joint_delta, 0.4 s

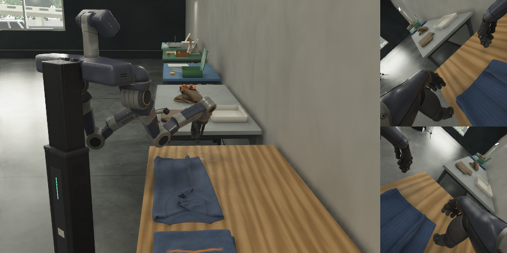R joints -17 45 32 69 12 -95 -62, 585 -111 931, -4 3 -100, 56 83 0, 56, tips 15 11 124, 21 82 125, 4 82 125, -13 83 122, -28 85 109. L joints -16 21 -28 103 -27 -106 65, 443 45 931, 3 -5 -100, -85 -53 0, 55, tips 15 -12 124, 21 -82 125, 4 -82 126, -12 -83 121, -28 -84 109. Torso joints 633. Base. Camera -944 -1374 1572, 73 62 -28, 65 -76 1

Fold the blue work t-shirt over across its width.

R492467500448516577475501t500500500i500500500m500500500r500500500 L496469499427491581552499t500500499i500500500m500500500r500499500 B500500500
